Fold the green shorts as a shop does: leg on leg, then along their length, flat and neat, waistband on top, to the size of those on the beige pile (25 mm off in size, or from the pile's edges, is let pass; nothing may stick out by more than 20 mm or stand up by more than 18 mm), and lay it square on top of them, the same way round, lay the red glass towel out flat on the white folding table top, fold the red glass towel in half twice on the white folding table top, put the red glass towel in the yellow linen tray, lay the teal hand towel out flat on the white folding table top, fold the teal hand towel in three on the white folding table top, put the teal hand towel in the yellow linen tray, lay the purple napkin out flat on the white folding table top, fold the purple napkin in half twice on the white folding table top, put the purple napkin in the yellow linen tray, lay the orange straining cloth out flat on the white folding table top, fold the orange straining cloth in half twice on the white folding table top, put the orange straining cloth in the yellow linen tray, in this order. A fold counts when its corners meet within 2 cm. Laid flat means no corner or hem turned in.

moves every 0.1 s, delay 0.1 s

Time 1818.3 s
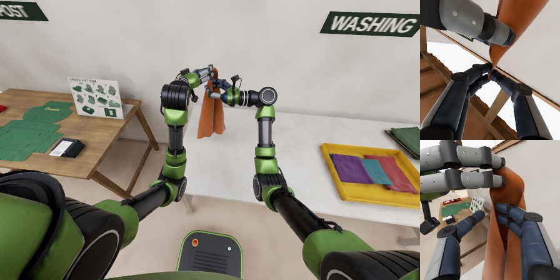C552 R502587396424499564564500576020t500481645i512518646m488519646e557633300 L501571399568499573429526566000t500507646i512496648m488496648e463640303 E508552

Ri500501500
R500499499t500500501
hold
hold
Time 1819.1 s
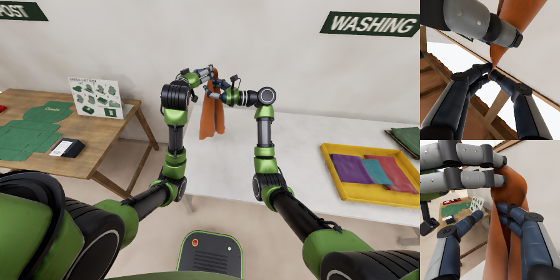C552 R501587396424500564564500576022t500480646i512519647m488519646e557633300 L501571399568499573429526566000t500507646i512496648m488496648e463640303 E508552

hold
hold
hold
hold
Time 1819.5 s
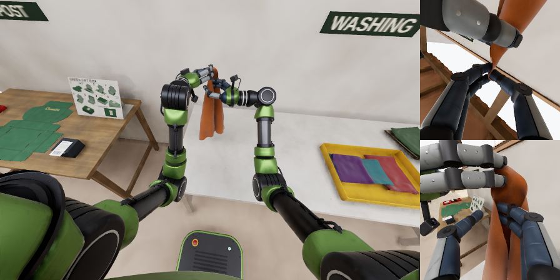C552 R501587396424499564564500576022t500480646i512519647m488519646e557633300 L501571399568499573429526566000t500507646i512496648m488496648e463640303 E508552

hold
hold
hold
hold
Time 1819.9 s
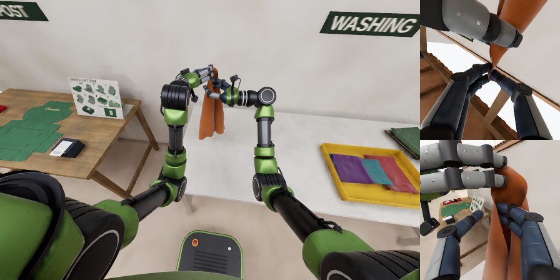C552 R501587396424499564564500576022t500480646i512519647m488519646e557633300 L501571399568499573429526566000t500507646i512496648m488496648e463640303 E508552

hold
hold
hold
R500501499t500501500
R500504499
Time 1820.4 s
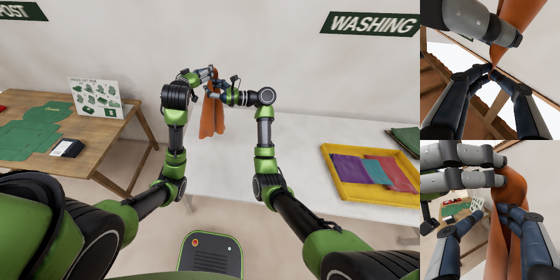C552 R501587396424499564564500576022t500480646i512519647m488519646e557633300 L501571399568499573429526566000t500507646i512496648m488496648e463640303 E508552

R500508499500499500500t500505498i500497499m500498499
R499510499500498500500t500502500i500498500m500498500
R499512499t500504499i500497500
R499513499500498499500t500500501
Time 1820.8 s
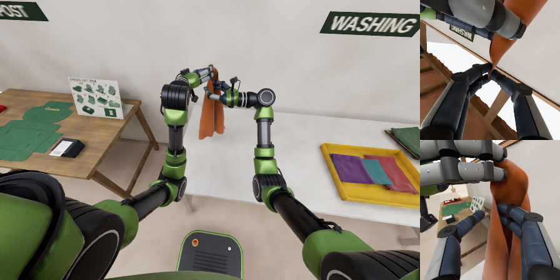C552 R501589396423499564564500577018t500483645i512518646m488518646e557633299 L501571399568499573429526566000t500507646i512496648m488496648e463640303 E508552

R499514499t500502500m500499500
R499513499500498500500t500506498i500495499m500496499
R499513499500498500500t500502500i500499500m500499500
R499513499500497500500t500499500m500498500
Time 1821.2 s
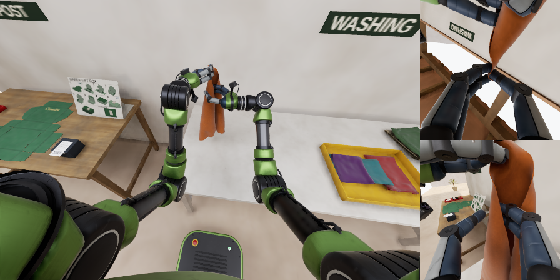C552 R501594396422500562562500578014t500485645i512516646m488517646e557634298 L501571399568499573429526566000t500507646i512496648m488496648e463640303 E508552

R499513499t500497501
R499513499500497500500t500499500m500501500
R499513499500497500500m500499500
R499513499501497500500t500499500m500501500
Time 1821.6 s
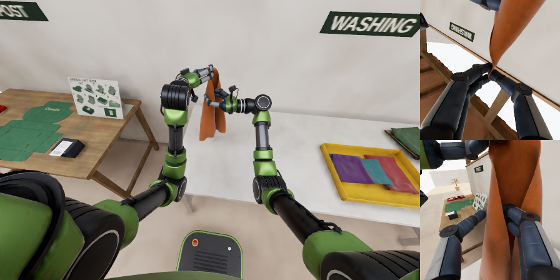C552 R500599396420500560560500580013t500485645i512515646m488515646e557634298 L501571399568499573429526566000t500507646i512496648m488496648e463640303 E508552

R499513498500497500500t500503499i500498499m500498499
R499513498t500507497i500494498m500494498
R499513498t500512495i500491497m500491497
R499513498
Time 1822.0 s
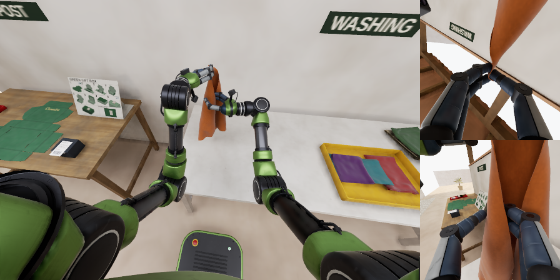C552 R500604396418500557557500582010t500487644i512513646m488514645e557635298 L501571399568499573429526566000t500507646i512496648m488496648e463640303 E508552

R499513498i500494498m500495498
R499513498t500503499m500497499
R499514498t500502500i500497500m500498500
R499514497 Lt500490496i500509496m500509496
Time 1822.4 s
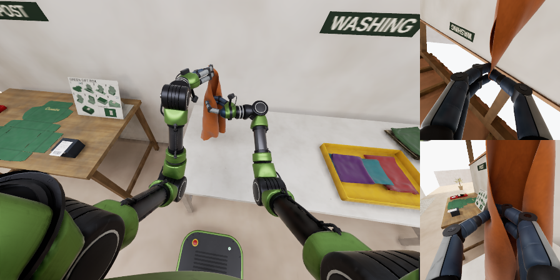C552 R500608396418500557557500582000t500493642i512509644m488508644e557636296 L501571399568500573429526566000t500507646i512496648m488496648e463640303 E508552

R499514497 Lt500489495m500510495
R500513498t500501500 Lt500490496m500509496
R500512498t500500501i500499500m500501501 Lt500489495m500510495
R500511498t500499501i500499500m500501501 Lt500487494i500510495
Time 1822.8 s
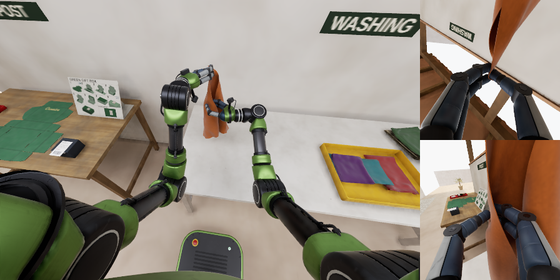C552 R499613395418500557557500582000t500493642i512509645m488508644e557637295 L501571399568500573429526566000t500507646i512496648m488496648e463641303 E508552

Rt500498501i500501500m500502501 Lt500489495i500509496
Rt500498501m500502501 Lt500491497i500507497m500507497
Rt500498501i500501501
Rt500498501i500501501
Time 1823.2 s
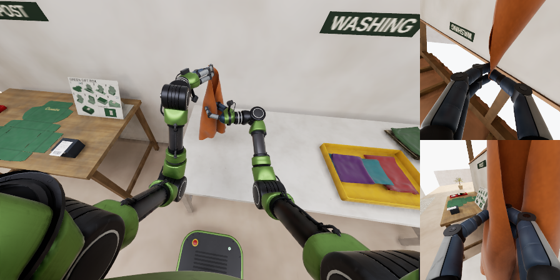C552 R499616395418500557557500582000t500492643i512509645m488509645e557637294 L501571399568499573429526566000t500506646i512496648m488496648e463640303 E508552

Rt500498501i500501501m500501501 Lt500491496m500508496
Ri500501500 Li500508496
hold
hold
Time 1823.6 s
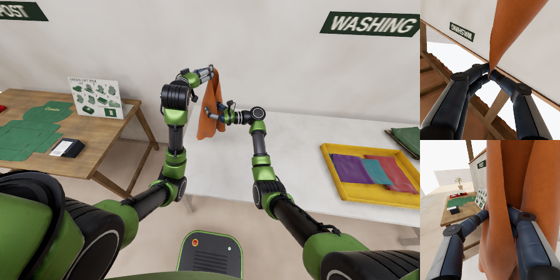C552 R499616395418500557557500582004t500490645i512510646m488511646e557637294 L501571399568499573429526566000t500506647i512496648m488495648e463640303 E508552

hold
hold
hold
hold
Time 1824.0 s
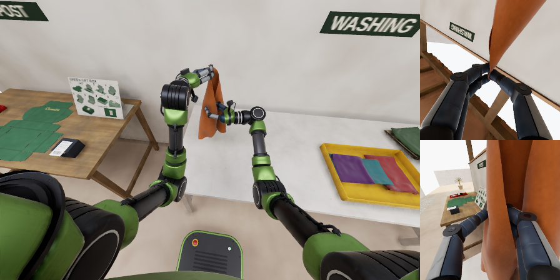C552 R499616395418500557557500582004t500489645i512510646m488511646e557637294 L501571399568499573429526566000t500506646i512495648m488495648e463640303 E508552

hold
hold
hold
hold
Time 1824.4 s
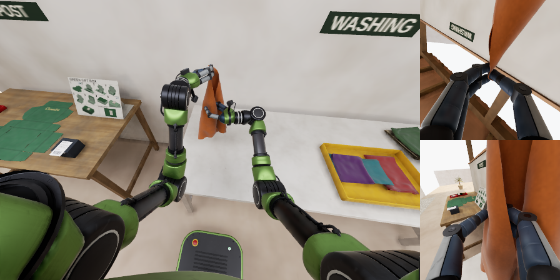C552 R499616395418500557557500582004t500489645i512510646m488511646e557637294 L501571399568499573429526566000t500506646i512495648m488495648e463640303 E508552

hold
hold
hold
hold
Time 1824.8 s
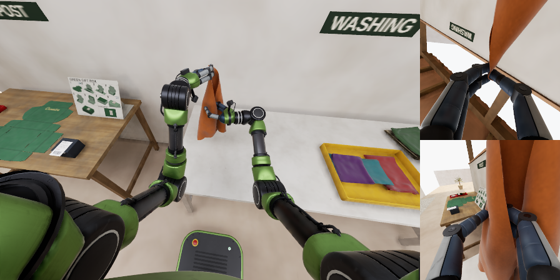C552 R499616395418500557557500582004t500489645i512510646m488511646e557637294 L501571399568499573429526566000t500506646i512495648m488495648e463640303 E508552

hold
hold
hold
hold
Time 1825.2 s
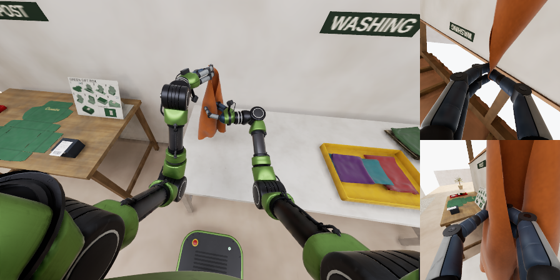C552 R499616395418500557557500582004t500489645i512510646m488511646e557637294 L501571399568499573429526566000t500506646i512495648m488495648e463640303 E508552

hold
hold
hold
hold
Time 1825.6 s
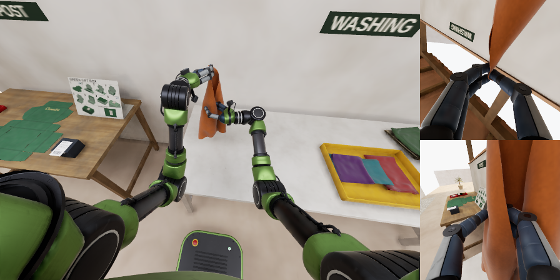C552 R499616395418500557557500582004t500489645i512510646m488511646e557637294 L501571399568499573429526566000t500506646i512495648m488495648e463640303 E508552

hold
hold
hold
hold
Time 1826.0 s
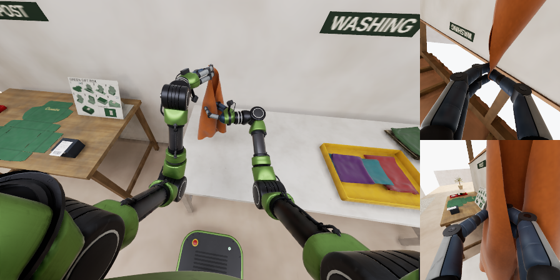C552 R499616395418500557557500582004t500489645i512510646m488511646e557637294 L501571399568499573429526566000t500506646i512495648m488495648e463640303 E508552

hold
hold
hold
hold
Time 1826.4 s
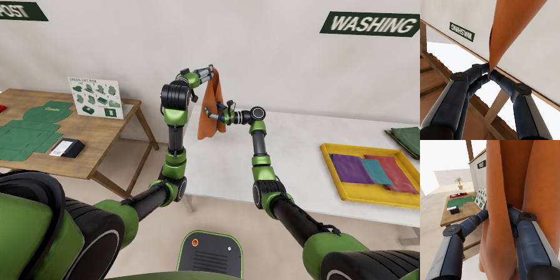C552 R499616395418500557557500582004t500489645i512510646m488511646e557637294 L501571399568499573429526566000t500506646i512495648m488495648e463640303 E508552

hold
hold
R500502498
R500504498m500501500
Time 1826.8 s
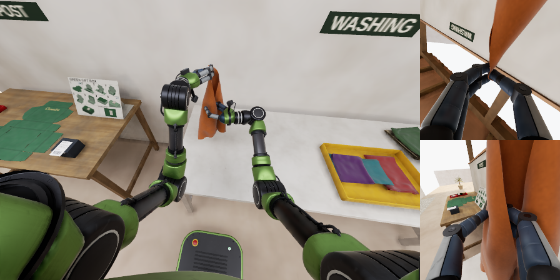C552 R499616395418500557557500582004t500489645i512510646m488511646e557637294 L501571399568499573429526566000t500506646i512495648m488495648e463640303 E508552

R500508497500499500500t500498501i500501501
R500510496t500497501i500503501m500502500
R501512496t500496500i500504500m500503500
R501513496t500496500m500503500
